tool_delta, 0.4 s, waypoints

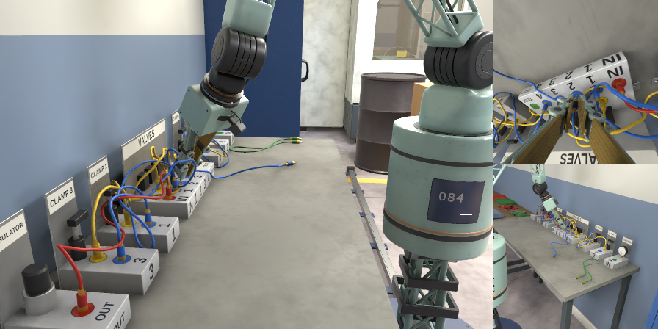R -155 314 940, -41 82 40, -66 3 -75, 12. Camera 1249, 0 31 95, 100 1 0

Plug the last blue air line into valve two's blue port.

R507502506499500501488
